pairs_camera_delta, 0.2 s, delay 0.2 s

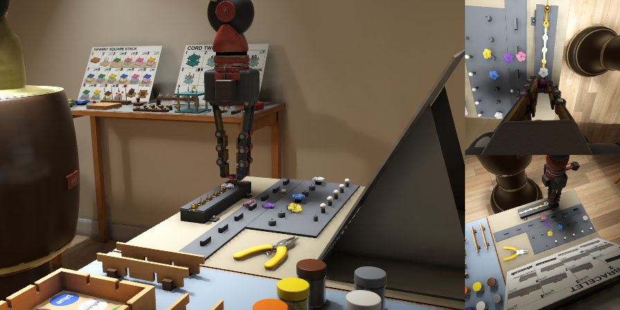R 2 22 1013, 2 98 20, -95 -5 32, 21. Camera 287, -2 -98 -21

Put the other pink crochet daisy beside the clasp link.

position x=+0 y=+5 z=+2 rotation rx=+0.1 ry=+0.0 rz=+0.0 grip=-21
